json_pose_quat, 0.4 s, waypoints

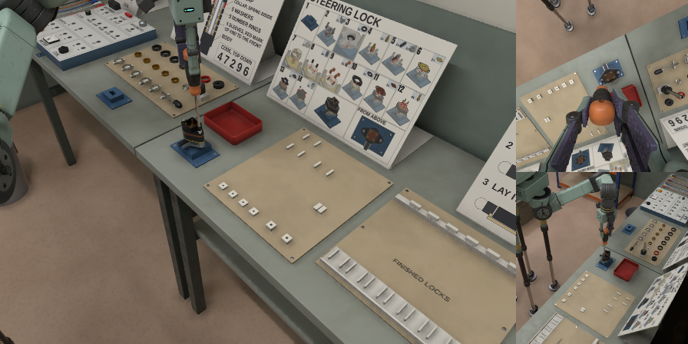R 661 -49 250, 0 0 -100, 51 86 0, 31. Base. Camera 154 -678 682, 55 49 -68, 66 -75 0
{"arm": {"position": [0.661, -0.049, 0.250], "rotation": [0.001, 0.267, 0.964, 0.000], "gripper": 0.031}, "base": [0.000, 0.000, 0.000]}

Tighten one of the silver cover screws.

{"arm": {"position": [0.662, -0.049, 0.255], "rotation": [0.000, 0.212, 0.977, -0.001], "gripper": 0.022}}
